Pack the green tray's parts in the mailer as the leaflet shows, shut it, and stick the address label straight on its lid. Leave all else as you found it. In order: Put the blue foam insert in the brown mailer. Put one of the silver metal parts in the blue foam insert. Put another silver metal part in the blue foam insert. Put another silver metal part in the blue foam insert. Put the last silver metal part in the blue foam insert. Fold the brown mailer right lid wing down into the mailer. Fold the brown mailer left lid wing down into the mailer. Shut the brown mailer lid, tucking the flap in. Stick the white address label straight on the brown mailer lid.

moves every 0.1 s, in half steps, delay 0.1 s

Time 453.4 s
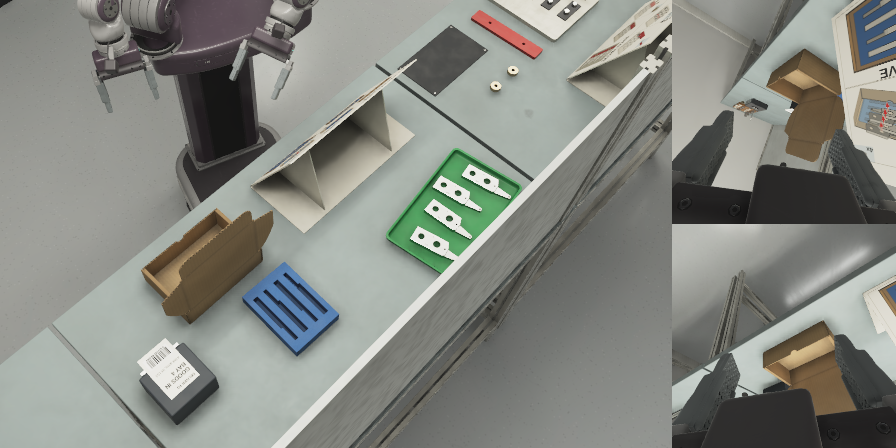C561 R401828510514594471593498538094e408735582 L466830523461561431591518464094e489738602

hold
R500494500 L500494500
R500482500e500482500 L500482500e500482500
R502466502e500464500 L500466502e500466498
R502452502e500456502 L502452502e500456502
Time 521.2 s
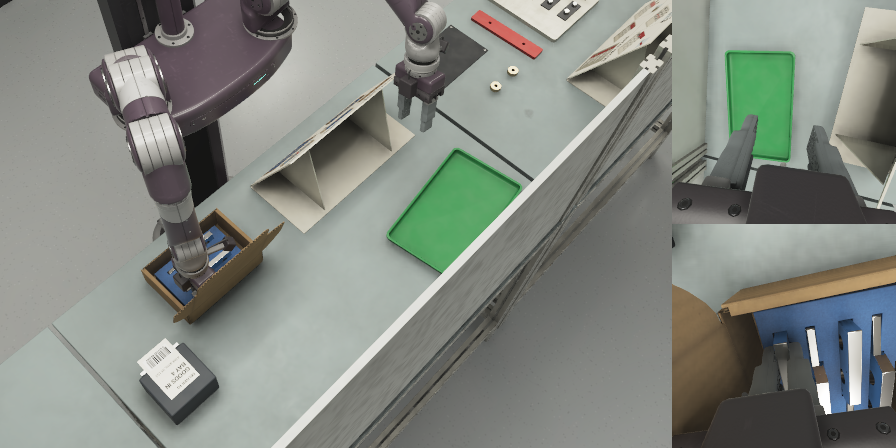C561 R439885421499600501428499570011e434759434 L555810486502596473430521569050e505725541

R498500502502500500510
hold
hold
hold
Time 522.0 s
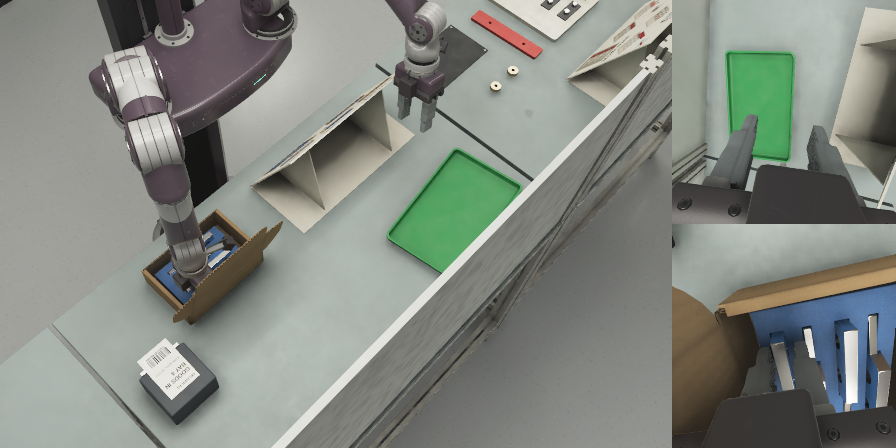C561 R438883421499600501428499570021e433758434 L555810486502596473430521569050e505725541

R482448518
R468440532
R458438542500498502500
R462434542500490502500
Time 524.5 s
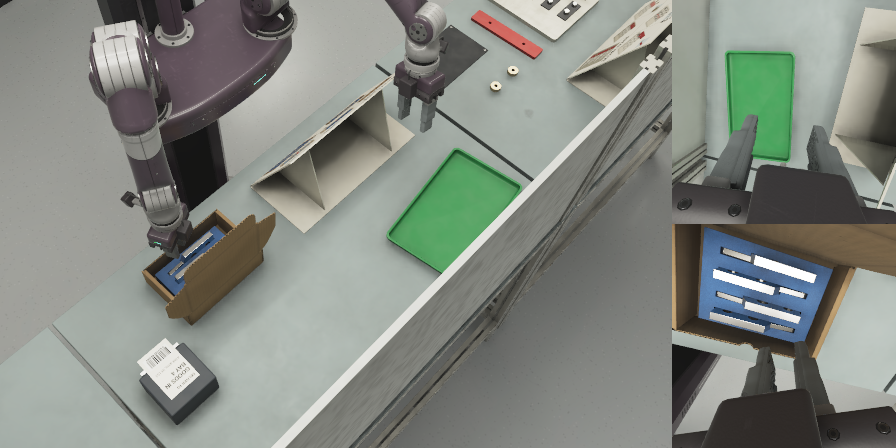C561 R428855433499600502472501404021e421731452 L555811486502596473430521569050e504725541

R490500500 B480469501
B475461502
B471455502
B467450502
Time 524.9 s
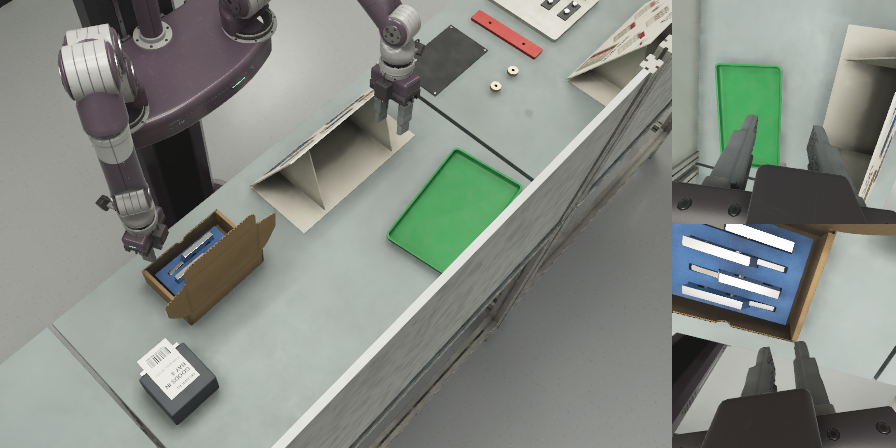C561 R413855430499600501472501404021e407731448 L540810483502596473430521568050e489725538

B465446502
B464444503
B465444503
B466446502
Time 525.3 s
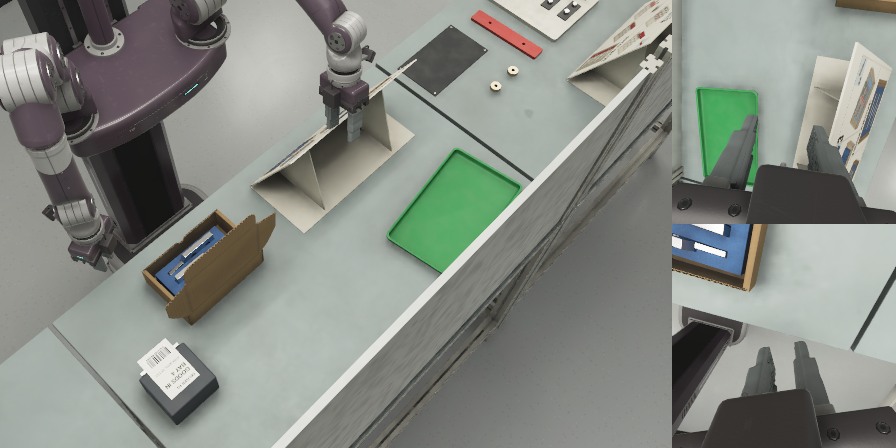C561 R387855423499600501473501404021e381731442 L514810478503596473429521568050e462725533

B467449502
B470454502
B475461502
B479468501
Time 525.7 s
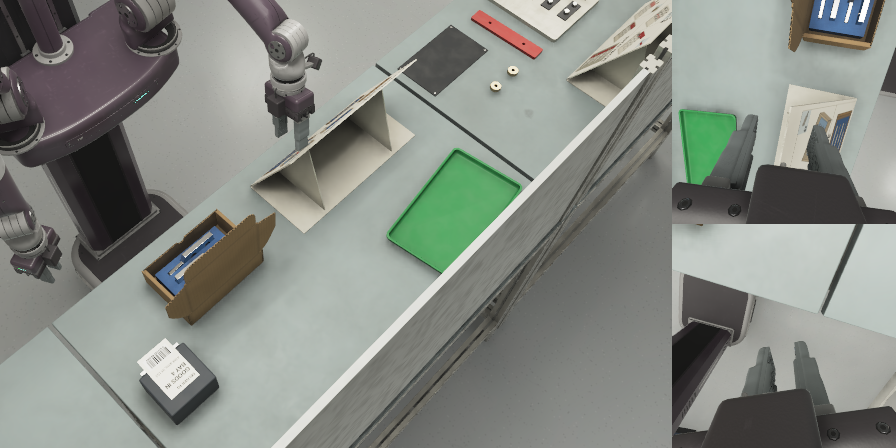C561 R362855417499600502474502404021e356731436 L487810472503596474429521567050e437726527

B484476501
B491485501
hold
hold
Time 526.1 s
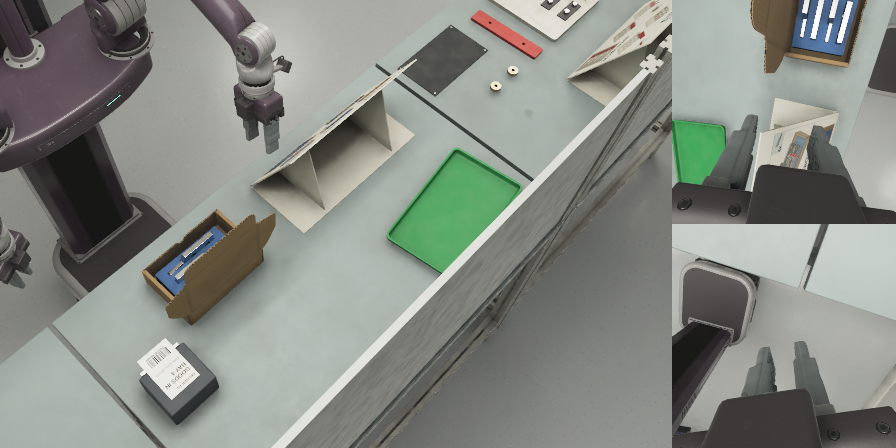C561 R349855414500600502474501403021e344731433 L475810470503596473429521567050e424726524

hold
hold
hold
hold
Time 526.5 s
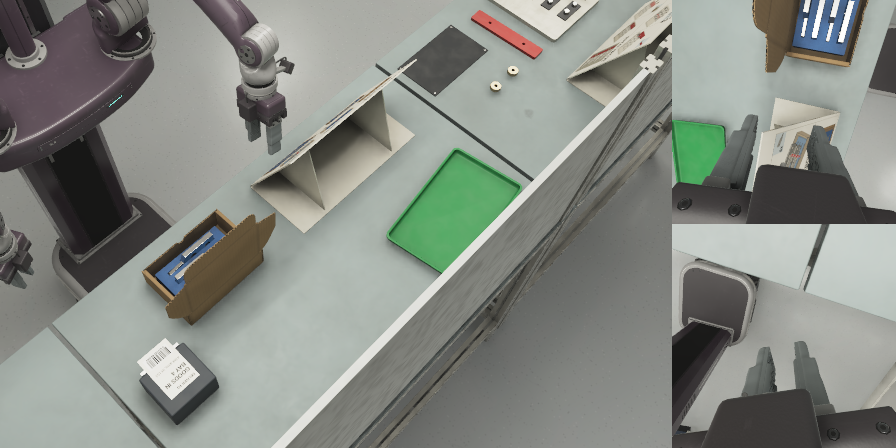C561 R350855414499600502474501403021e344731433 L476811470503596473429520567050e424726524

hold
hold
hold
hold
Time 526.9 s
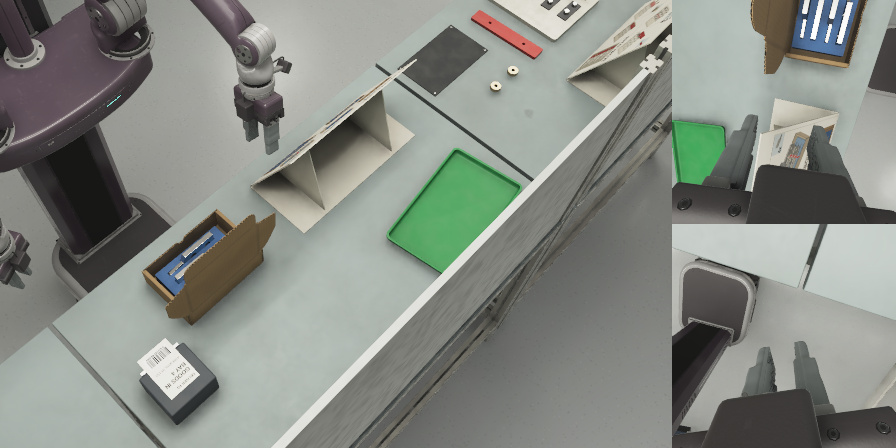C561 R350855414499600502474501403021e343731433 L475810470503596474429521567050e424725524

R518498496498492498512 L498506502500500496484
R540498486496482496500 L496514500500498492500
R560498478496474494500 L496522498500496490500
R572498474496470492500 L498528498500496488500
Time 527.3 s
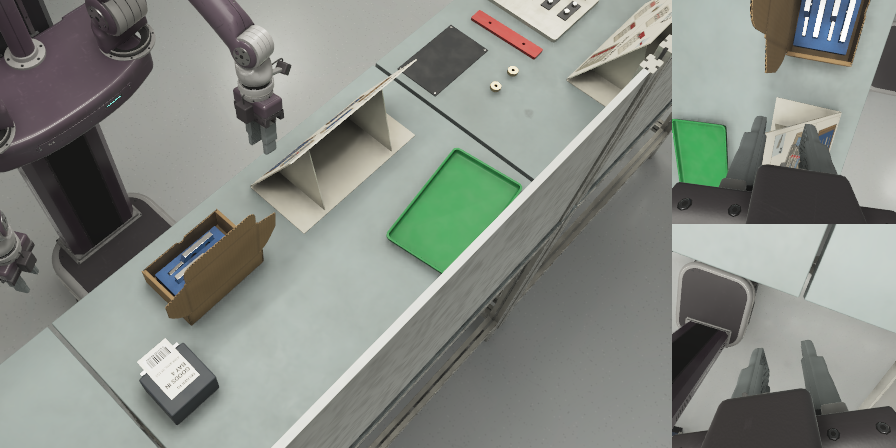C561 R354855413500600500480500402033e346732433 L475812470506596474429522567034e424726524

R578498475494466492500 L496532498502498486500
R580498473494466490500 L496530496502498484500
R580498473494466490500 L494530498500496486500
R578496475494466490500 L494530496498496486500
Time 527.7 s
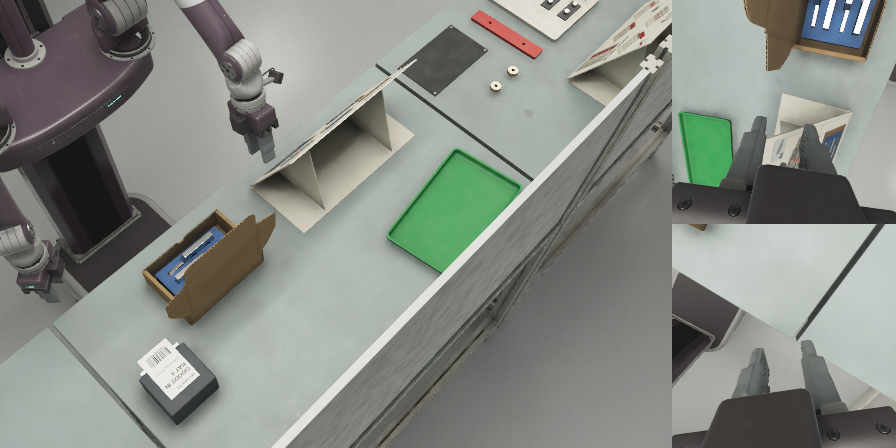C561 R371855407506600498504497400033e353734433 L475819469516596475430529565034e422726522

R578496475494466490500 L492534496498498488500
R580496473494466490500 L492536496496500490500
R580498473494466490500 L492538494492500490500
R580498475494466490500 L492536494492500492500
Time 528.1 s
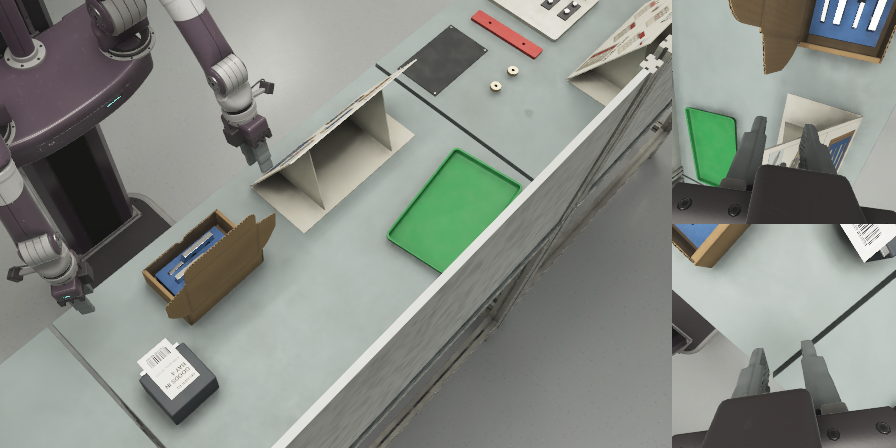C561 R388855401513599496529493405033e360738432 L474827467525593474432536563034e421728520

R578496475494466490500 L492534494492500494500
R578496475494466490500 L492536494490500494500
R578496475494468490500 L492538494490500492500
R580496475494468490500 L492536494490502492500
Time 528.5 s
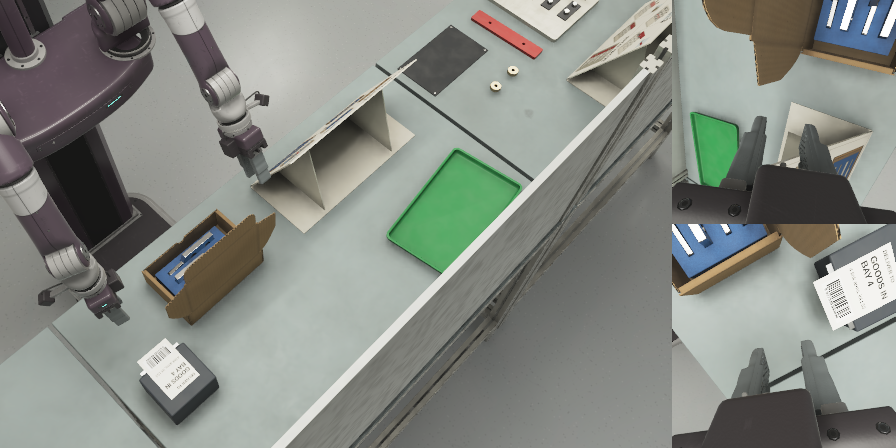C561 R405855395519598497552487416033e367744430 L472835465530590468434543561034e422732518

R580496475494466490500 L490536494490502494500e514518482
R572498476494468492500 L490534494490502496500
R544498484496480494500 L492520494
R516498496
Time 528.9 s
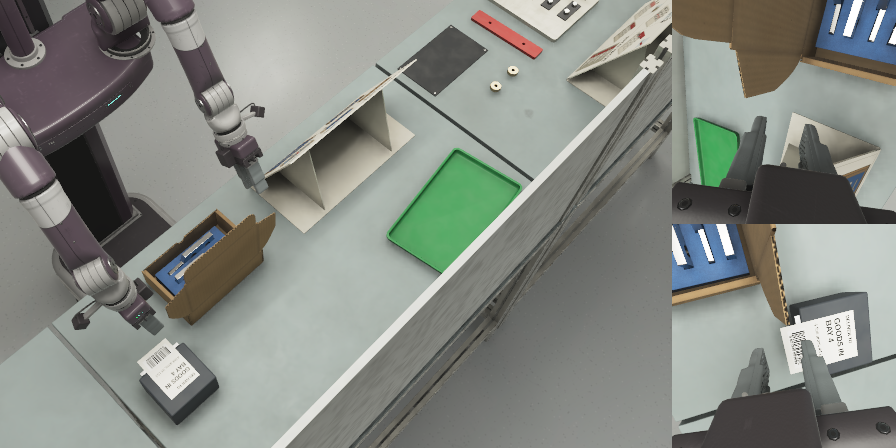C561 R422855389525597499570481431033e373752428 L471844464534586462437551558034e425735514

hold
hold
hold
hold
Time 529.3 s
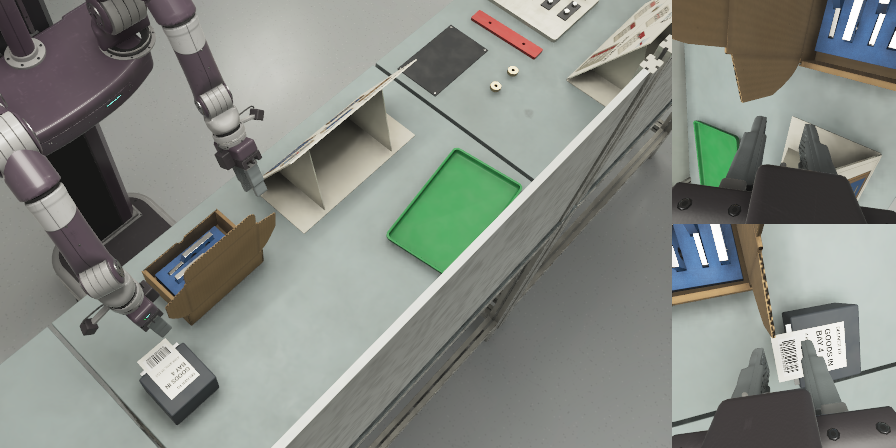C561 R424855389527596499572480433033e374753428 L471844463534586461437551558034e425736513

R500498498
L500500500
hold
R498498502
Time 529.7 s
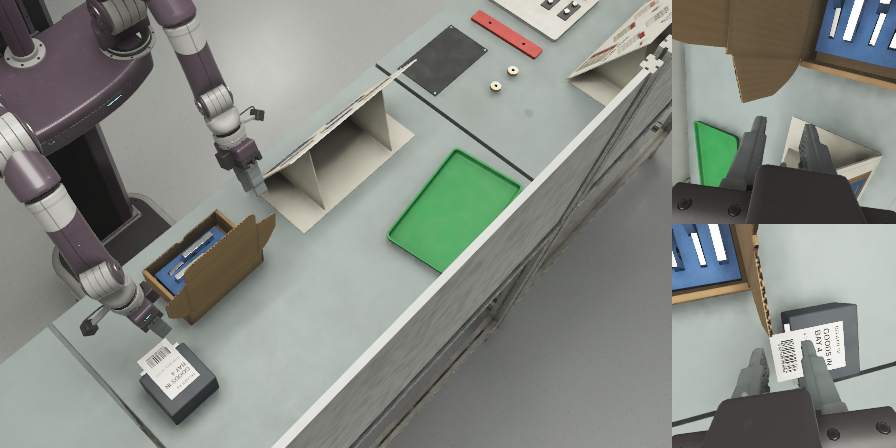C561 R424855388527596499572480433033e374753427 L471845463534586461437551558034e425736513

hold
hold
R500506512
R502512522
R512514528498500500500
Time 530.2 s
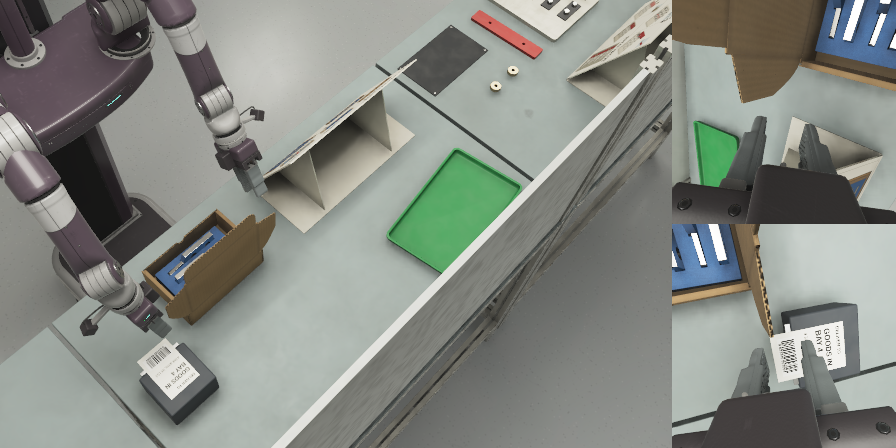C561 R424856389527596499572480433033e374753428 L471845463534586461437551558034e425736513

R518514532
R512514536500502500500
R500508534502506500500
R488504532504506500500
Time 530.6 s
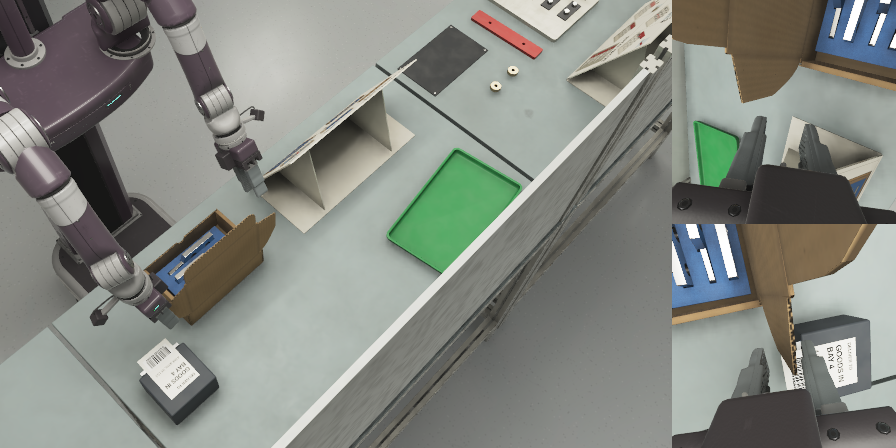C561 R427860396527596498571479433033e377753430 L471845463534586461437551558034e425736513

R482504530504506502500
R488502518
R494500508502502500500
hold
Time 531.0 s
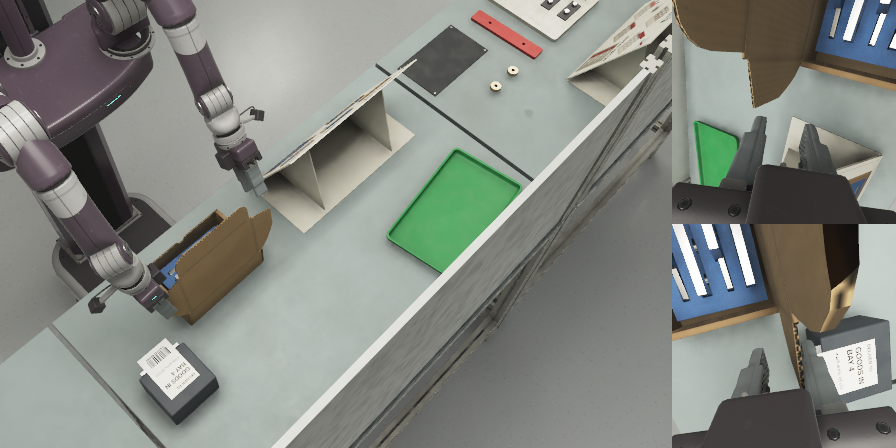C561 R424860401526597499568481430034e377751432 L471845463534586461437551558034e425736513

hold
hold
hold
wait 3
R496498506496500496492
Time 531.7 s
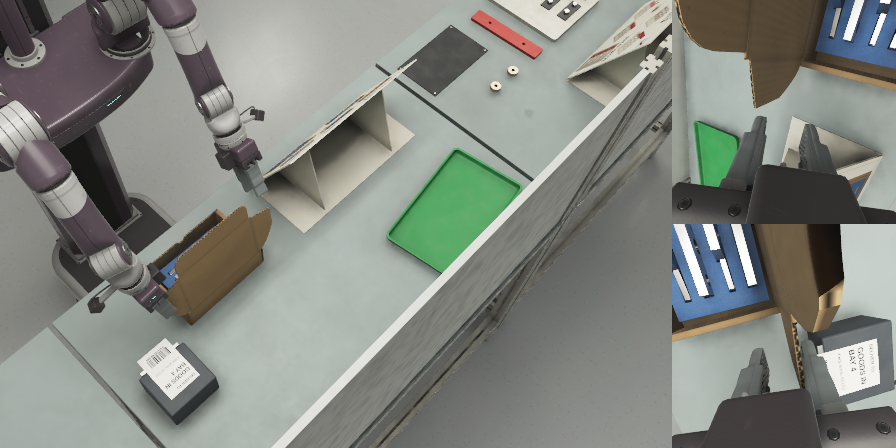C561 R424861401526597500568482429033e377751432 L471845463534586461437551558034e425736513

R492500508490500490500
R490500510486500486492
R488500512484500484500
R486502512484500484492
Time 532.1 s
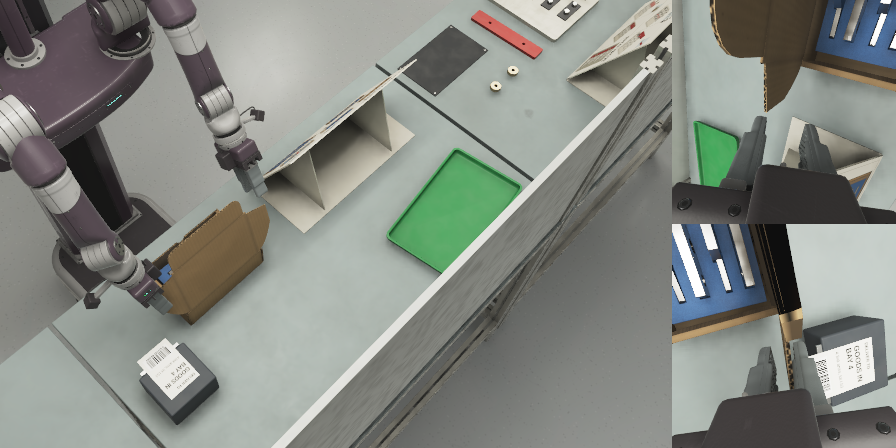C561 R423861402534594493566471431019e375750434 L471845463534586461437551558034e425736513

R486502510484500484500
R488502508490500490495
hold
R500498500498500500497
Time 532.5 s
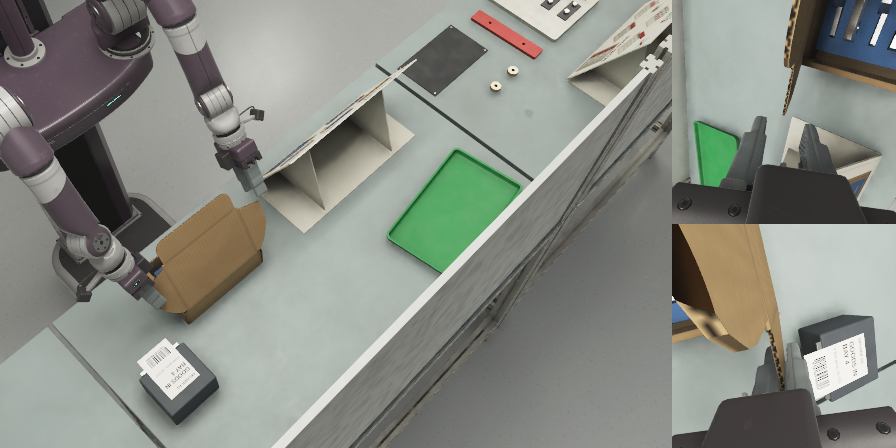C561 R421862404542590485563459434007e368753440 L471845463534586461437551558034e426736513

hold
R502498500500500498500
R500498500500500498497
R500498500498500498500
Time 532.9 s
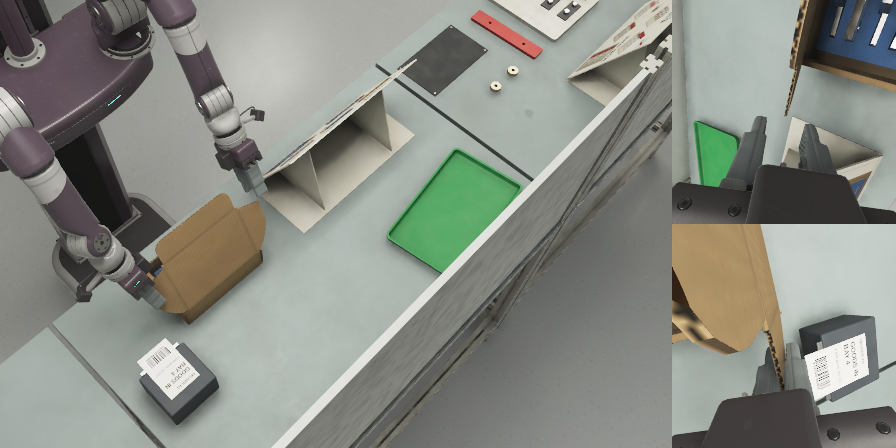C561 R421862404541590485563460434006e368752440 L471845463534586461437551558034e426736513

hold
hold
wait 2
L498506496500500502500
L500516490500502506500
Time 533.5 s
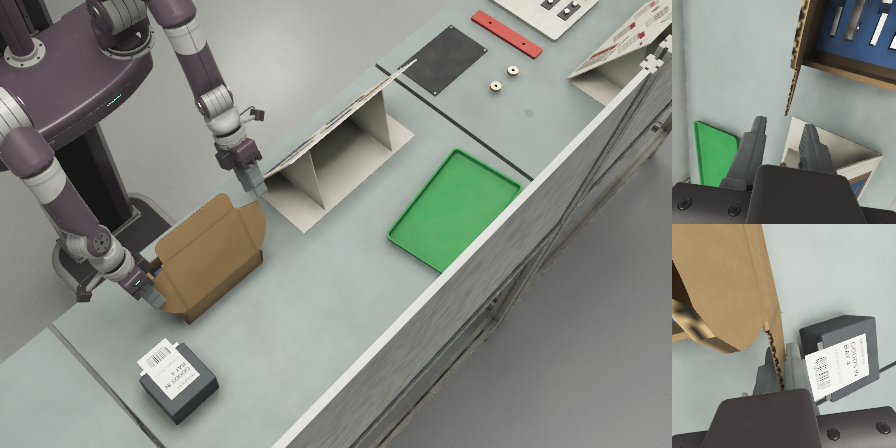C561 R421862404541590485564460434006e368753440 L471845463534586461437551558034e426736513

L502526486500502508500
L502534482498502510500
L502538482496502510500
L504540484496502510500
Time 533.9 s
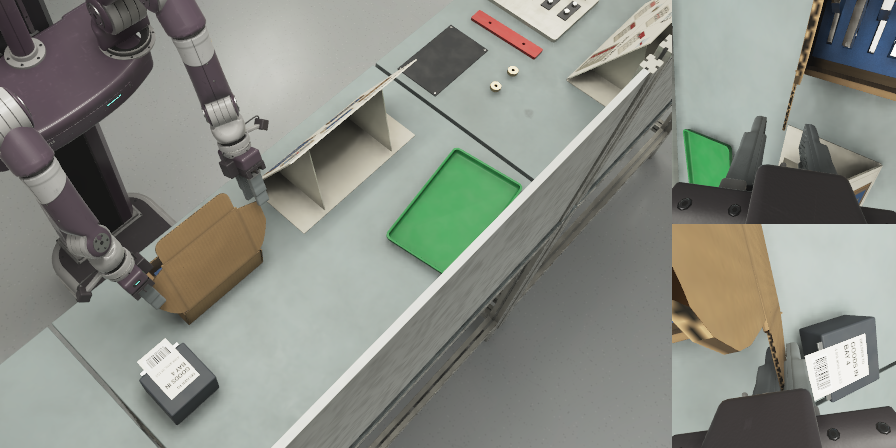C561 R421862404541590485564460434006e368753440 L472850460528588461435548559034e431739508

L506538484498502510500
L504536486498502510500
L502522492498502506500
hold
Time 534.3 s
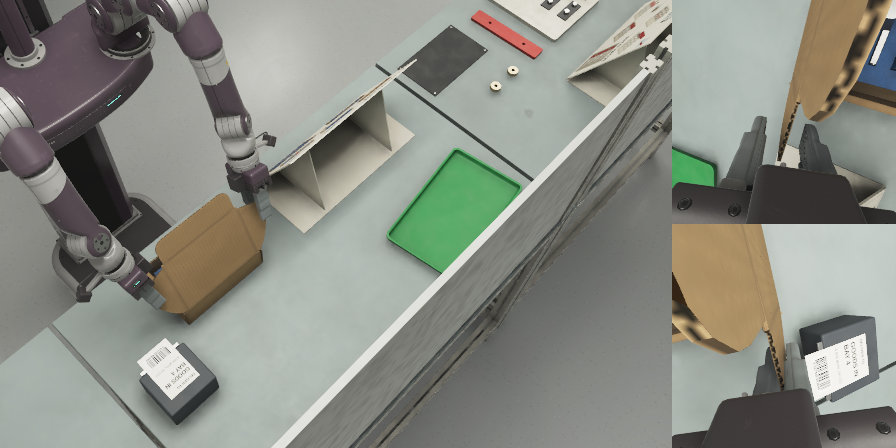C561 R421862404541590485564460434006e368753440 L473859456521589459432543559034e438745502

hold
hold
hold
hold
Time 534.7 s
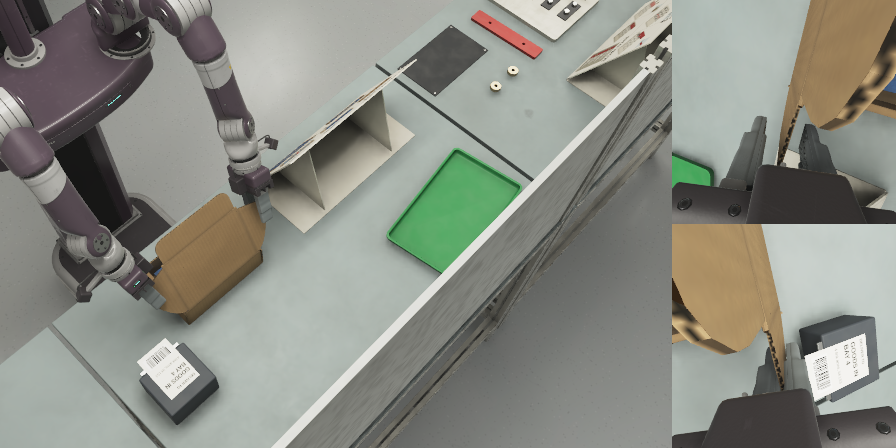C561 R421862404541590485564460434006e368753440 L473860456520589459432543559034e439746502

hold
Re490510508
Re484520516 Le498502500
Re480524520 Le500502498
Re480526520 Le502500496
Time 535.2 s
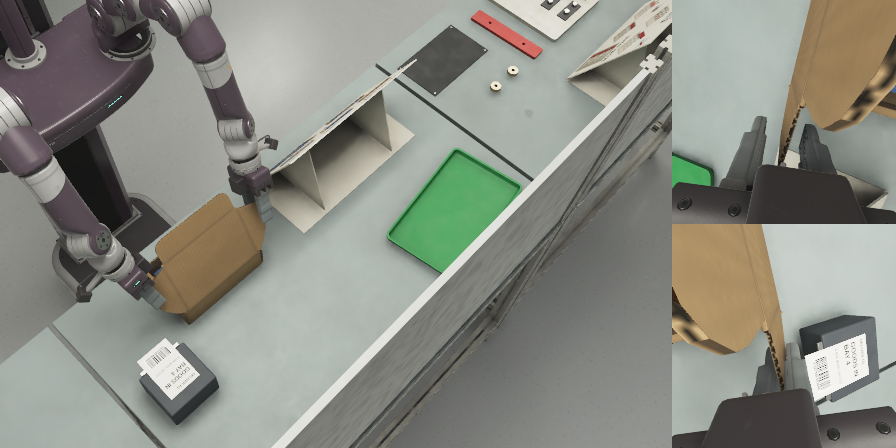C561 R421862404541590485564460434006e366754442 L473860456520589459432543559034e439746502

Re478528522 Le502500496
R500496500500502498500e478524520 L498500502500498502492
R496498504502510496500e484516518 L496500504498492504500e504502498
R492500508504518494500 L492504506494484508492
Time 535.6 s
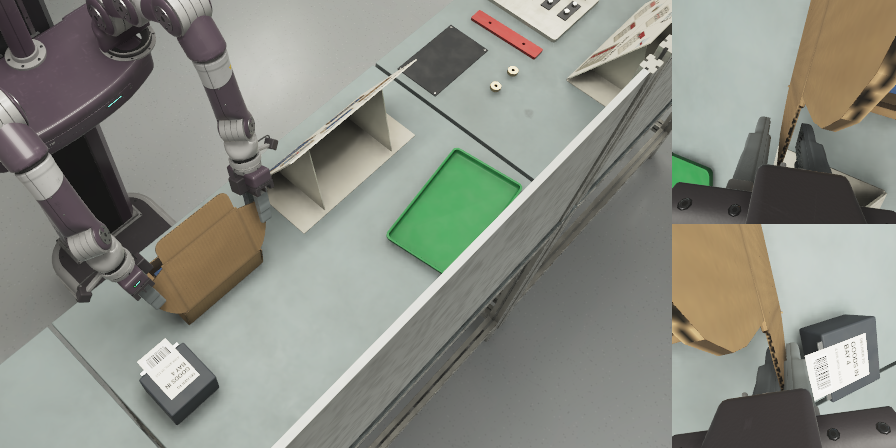C561 R421862404541590485563461433006e362759446 L473860456519589459431542558026e439746502

R488500512506526492500 L490506506492476512500
R486500514508532490500 L488506508492470514492
R488502516510534490500 L486506508494468514500
R492502516510534492500 L486504506494466512495
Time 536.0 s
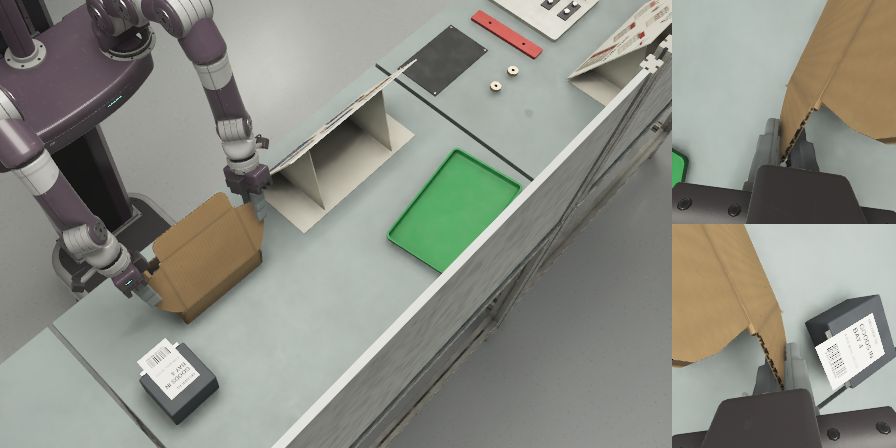C561 R418863406543589482545462419006e360760449 L471862457520588458417538541012e440747502

R496502514512534492500 L486502506492466512500
R500502514512534492500 L486502504492468512497
R500500516512534494500 L486500502496468512500
R502498516512532496500 L486498498496468514500
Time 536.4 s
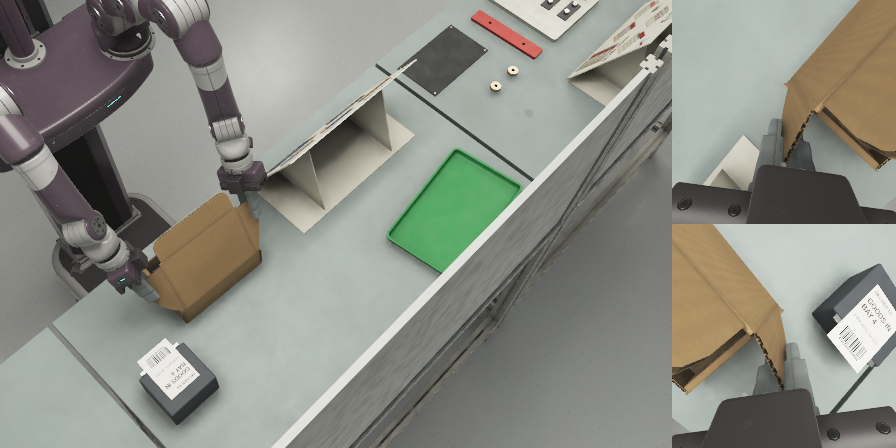C561 R417863409542588479520468407006e359759451 L469863458522588458407531517006e438747501

R504498514512532498500 L486498496496468514500
R504498514512534498500 L486498496496466512500
R506498514512534496500 L486498494496466512500
R506496514510534496500 L486496494496466510500
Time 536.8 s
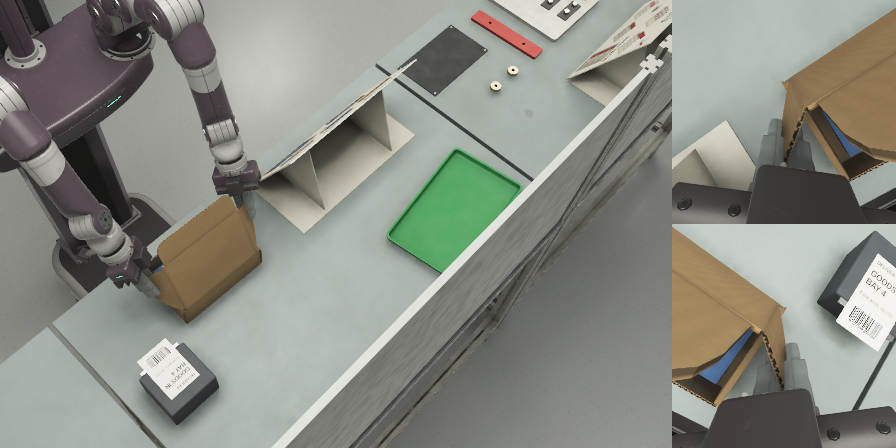C561 R418864411538590478495478403006e363756450 L466863457523590462403521492006e436746499

R506496516510534496500 L488496494496466510500
R508496516508534496500 L488496492496466510500
R508496514508536496500 L488496492496466508500
R508496514508536494500 L486496494494466508500
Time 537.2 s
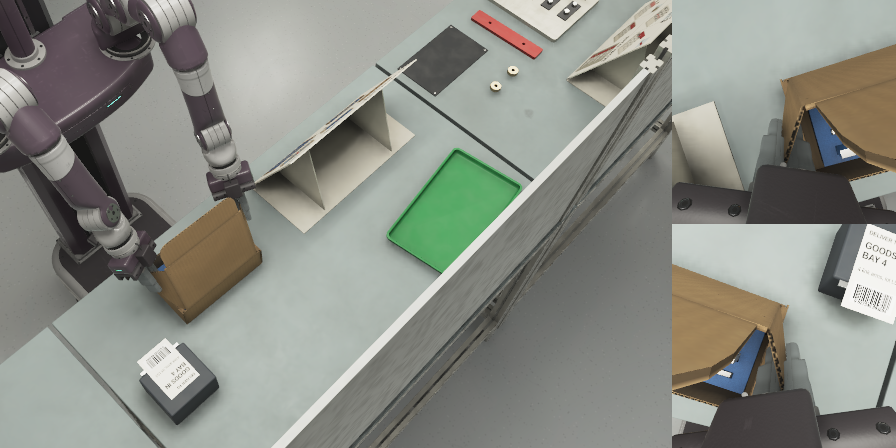C561 R419864414534590475469485406006e368753451 L463863456524591466407513466006e433746497

R508496514508534494500 L486498494494466508500
R508498516508534494500 L486498494494466506500
R508498516506534492500 L486500492492468504500
R508500516504534490500 L486500492490468504500
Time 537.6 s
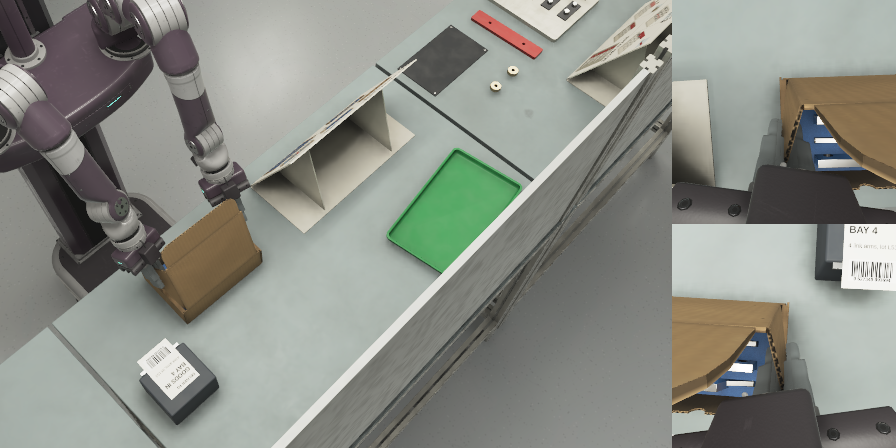C561 R421864417531591472445493417006e372751452 L461863454528591469418505443006e430746495

R508500516504534490500 L486500492490466504500
R506502516502532490500 L486502494488468502500
R502508516494524484500 L486508498484476494500
R496514516488516480500 L486516502480484486500
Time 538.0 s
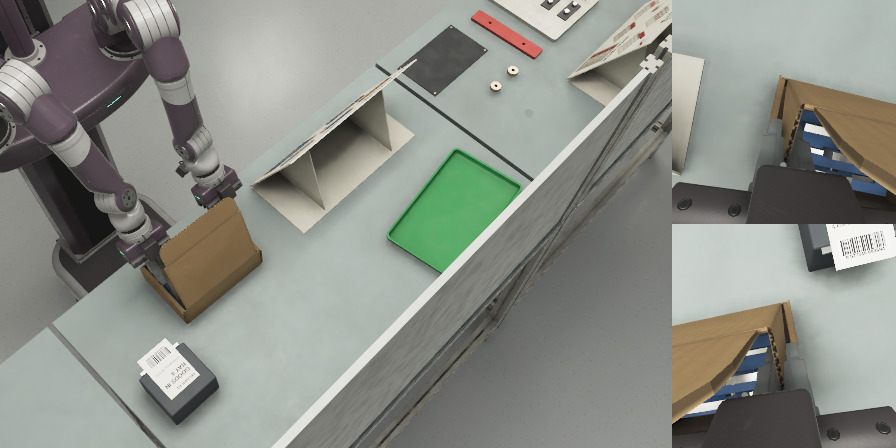C561 R422864419531589465426500433006e372753456 L458863453534589468434498425006e426746492

R488520514480508480500 L486520506478492482500
R484524512476504478500 L486524508476498478500
R488526514476502474500e520526506 L488526510474498476500
R496524516478498476500e532524500 L488524508478498478500
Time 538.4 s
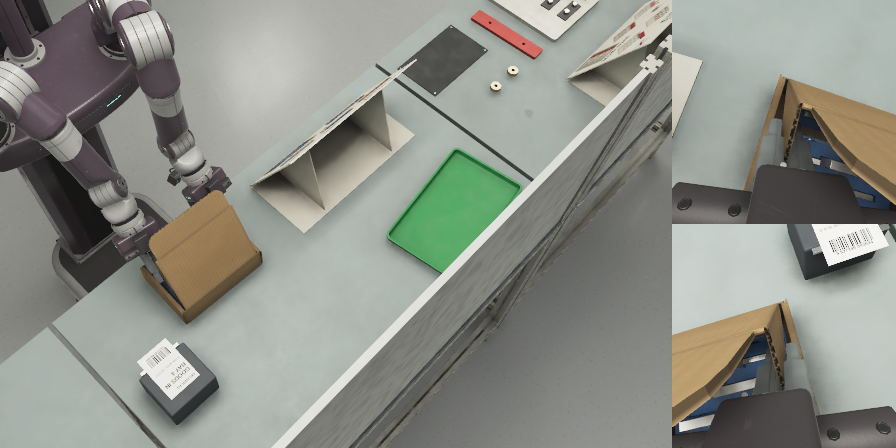C561 R420869421543575450422503438006e363765464 L455868454549575455438494422006e424754487

R498514512488498486500 L492514506488500486500
hold
L498500502500500500500
hold
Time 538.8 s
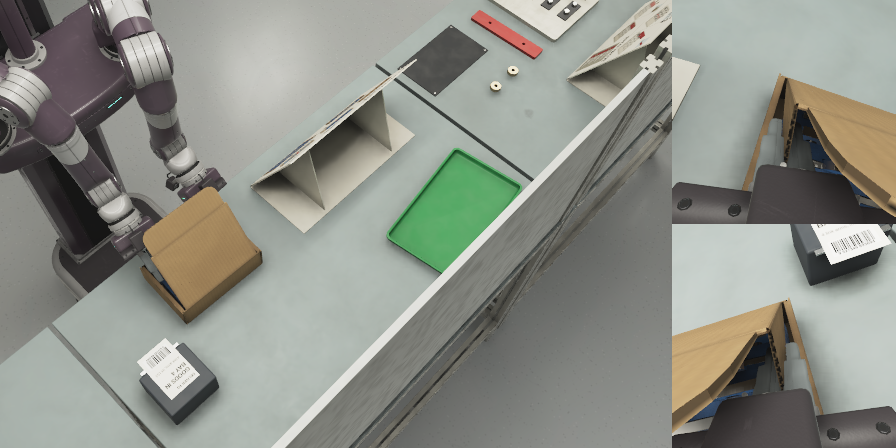C561 R420871423550567445422506437006e366768465 L454870455555567450438492422006e422762484

hold
R498500504500498502509
hold
hold
R500498502500500500500
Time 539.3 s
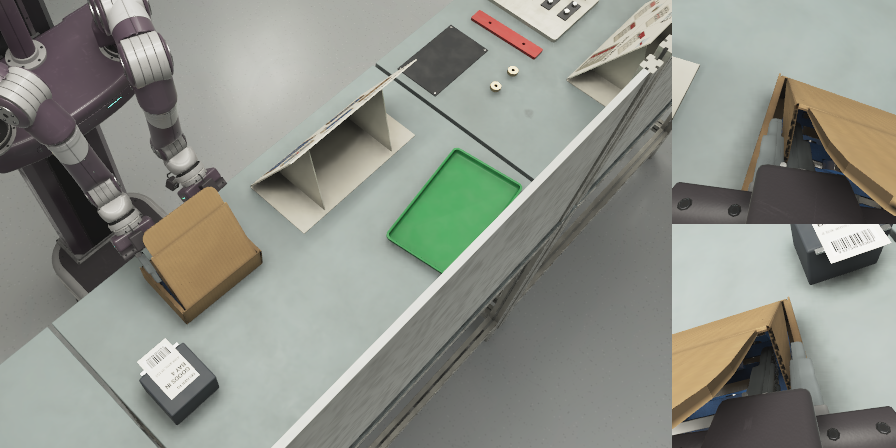C561 R420871423550567445423506437015e366768465 L454870455555567450438492422006e422762484

R500498502498500498500
R500498500492500494500e512506500
R500498500486500490500
R500498500480500486500e522526502
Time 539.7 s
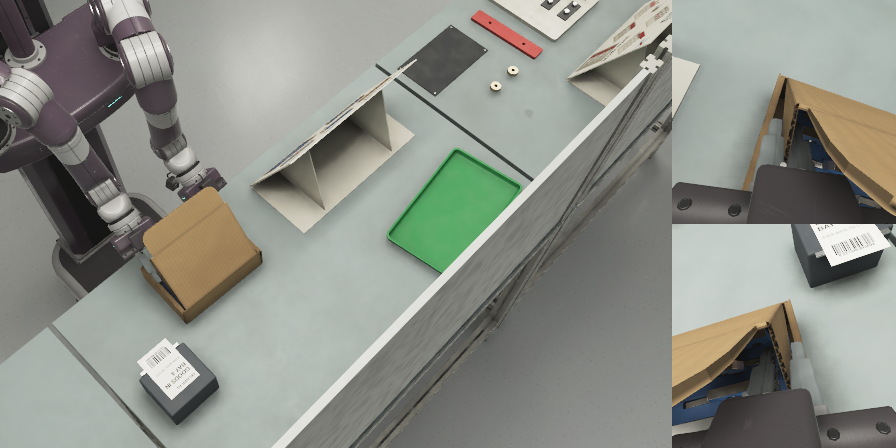C561 R420871423552564443423506437015e367769465 L454870455555567450438492422006e422762484

R498498500476500482500e528536502
R498498500474500480500
R498496500472500480500
R498496500472500480500e530552504
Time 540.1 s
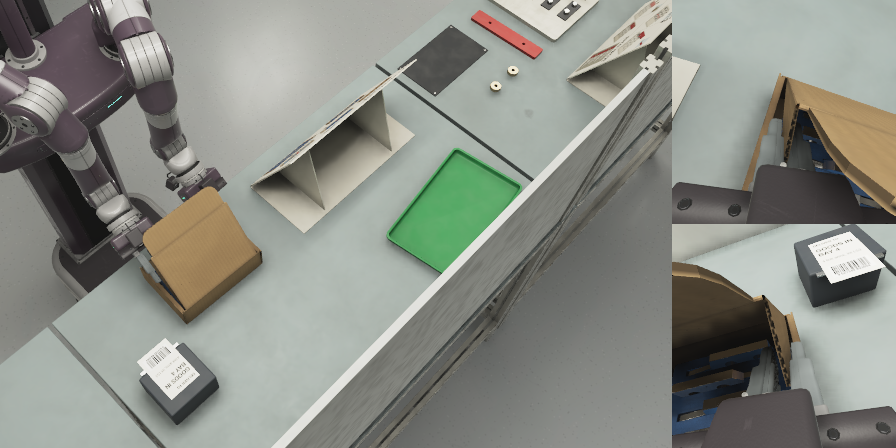C561 R420871422559546434424505436015e372776465 L454870455555567449438492422006e422762484

R498496500474500480500
R498496502474500480500
R496496502474500482500
R496498502484500488500e522538498
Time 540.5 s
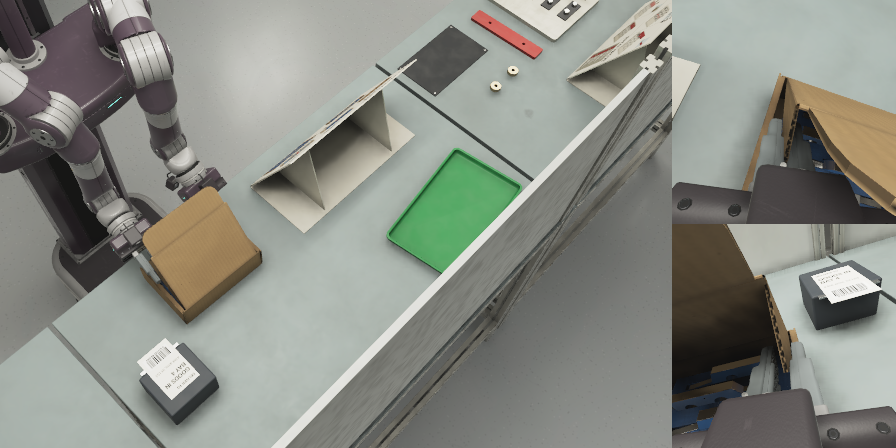C561 R420870422564523427424504435015e376787466 L454870455555567450438492422006e422762484

hold
hold
hold
R498498502500500500493
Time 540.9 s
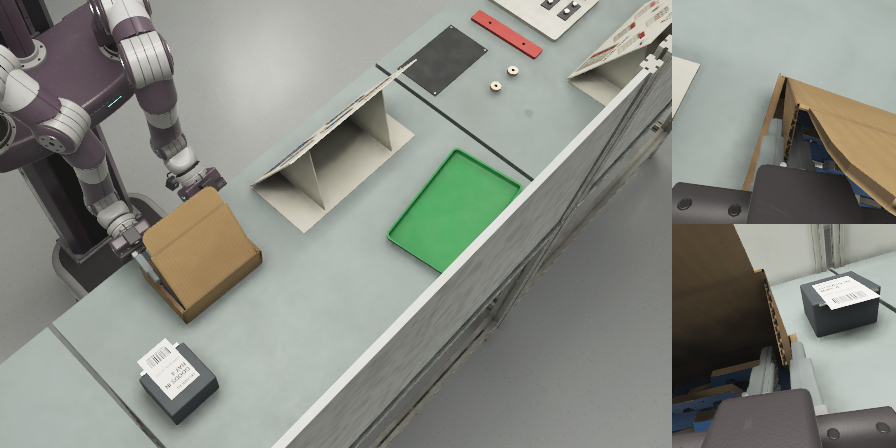C561 R420870422565518426424504435015e379791466 L454870455555567450438492422006e422762484

hold
R500498502500500500497
hold
R500498502498500500497
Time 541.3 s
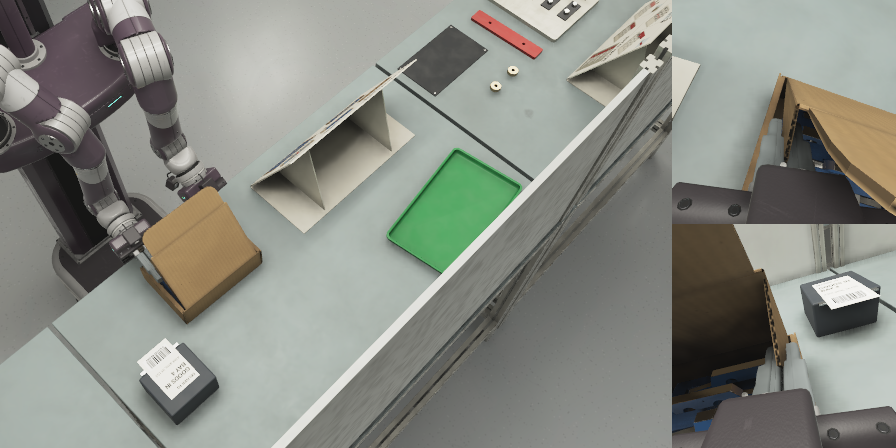C561 R420870422565518426424505435006e378791466 L454870455555567450438492422006e422762484

hold
hold
L500498500500500500538
Le494498506
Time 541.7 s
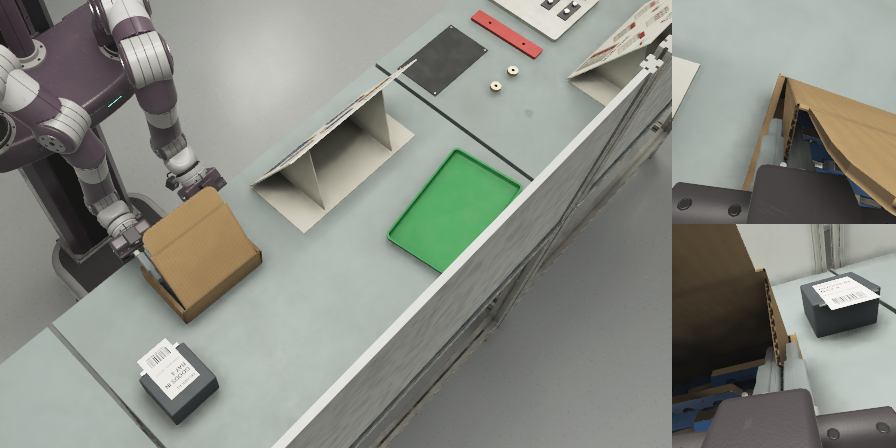C561 R420870422565517426424504435006e379791466 L454870455555567449438492422006e422762484

hold
L498498502
L496498506
L488492518
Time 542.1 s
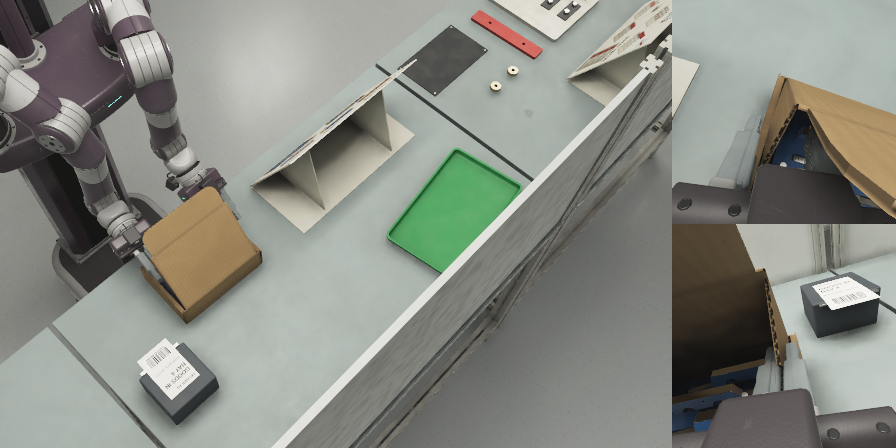C561 R420870422565517426424504435006e379791466 L454870455555567450438492422044e422762484

L478484536502500500500
L466478552504502500500
L458472558508506502500
L458468550516514504500
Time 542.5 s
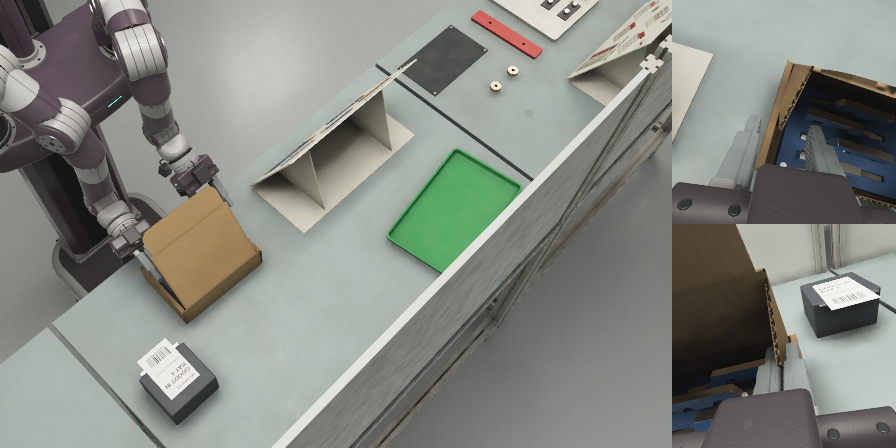C561 R420870422565517426424504435006e379791466 L448867464554568450437494423044e420759485

L460464538524520506500
L464458524526526504500
L468450514524530502500
L472444502520532500500
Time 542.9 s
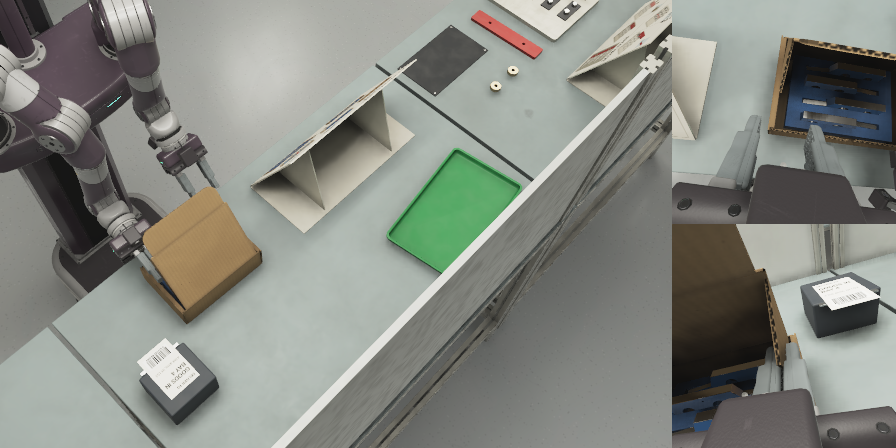C561 R420870422565517426424504435006e379792466 L440858470544578455425504434044e416746492

L476440494516534496500
L482436484512536494500
L486434474508536492500
L490436468506536490500
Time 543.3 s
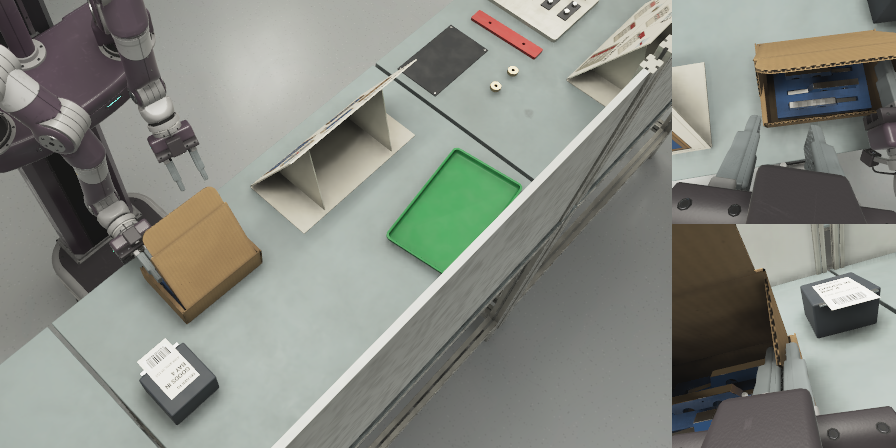C561 R420870422565517426424504435006e379792466 L436845468534581453411512456044e412731504

L492438462504536490500
L498440456500536490500
L502444454500536488500
L504452456504534486500
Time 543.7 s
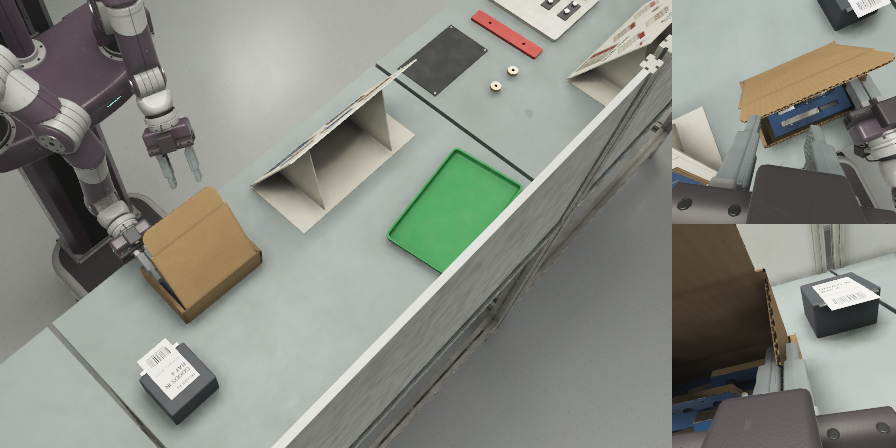C561 R420870422565517426424504435006e379792466 L435832459527580447404520481044e408722514

R498500502 L504458458506532484500
L506466460510532484500
L508474462512530484500
L512482466514530484500
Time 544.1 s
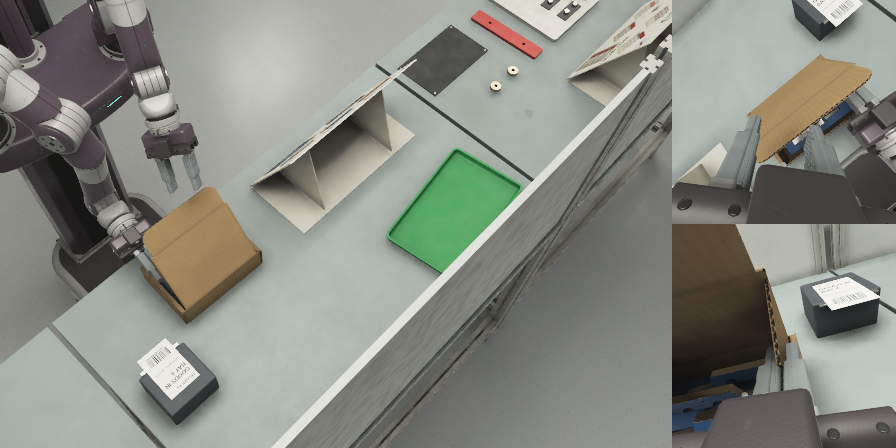C561 R420870422565517426424504435006e379792466 L436824450523581446406532507044e407720518

L512488470518530486500
L512496474520528488500
L512504476520528490500
L514512482522528492500
